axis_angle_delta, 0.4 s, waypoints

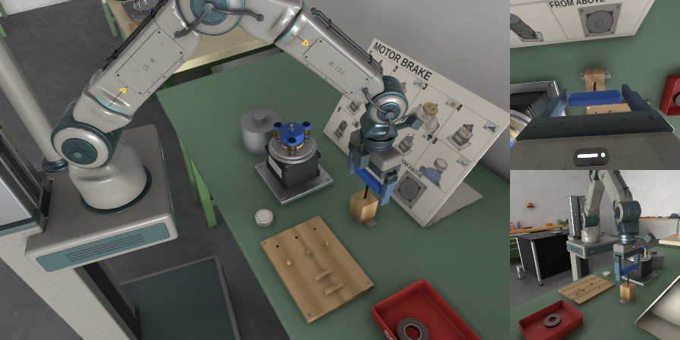R 610 -177 111, 0 1 -100, 16 -99 -1, 100. Base. Camera 247 -672 737, 15 70 -70, 95 -29 -8

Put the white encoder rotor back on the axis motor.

position: -1.2 0.3 5.2; rotation: -0.37 -0.93 -0.01 0.1
base: 0.0 0.0 0.0
